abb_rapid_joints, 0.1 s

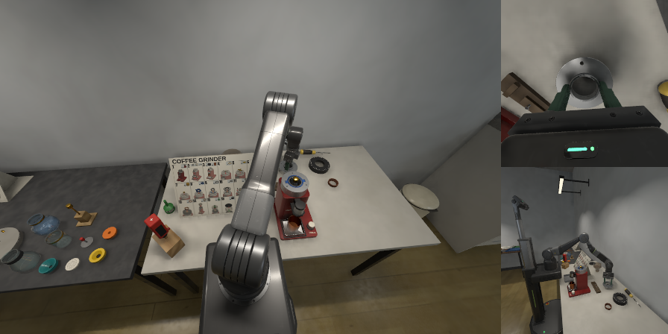R joints 22 73 55 0 51 -77, 643 -301 41, 0 0 -100, 82 -57 1, 57. Torso joints 535. Base. Camera -87 -9 817, 69 -6 -73, -8 -100 0
MoveAbsJ [21.6,73.1,55.0,0.0,51.4,-76.8], vmax, fine, tool0;
g_MoveTo 56.9;
Set_torso [534.8];
Set_base [0.0,0.0,0.0];

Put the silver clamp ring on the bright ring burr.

MoveAbsJ [21.6,68.4,57.0,0.0,54.3,-76.9], vmax, fine, tool0;
g_MoveTo 53.0;
Set_base [-0.1,-0.1,0.0];
